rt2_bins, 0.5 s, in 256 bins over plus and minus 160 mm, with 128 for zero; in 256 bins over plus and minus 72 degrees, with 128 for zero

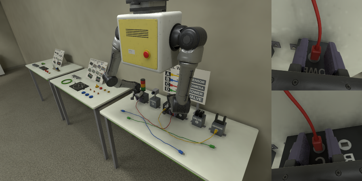R 294 -13 54, 21 1 -98, -2 100 0, 32. L 286 383 55, 21 0 -98, -2 100 -1, 32. Base. Camera -674 -573 876, 61 64 -47, 70 -72 -6

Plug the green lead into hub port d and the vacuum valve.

0 127 128 134 128 128 128 169 126 128 136 128 128 128 169 128 128 128
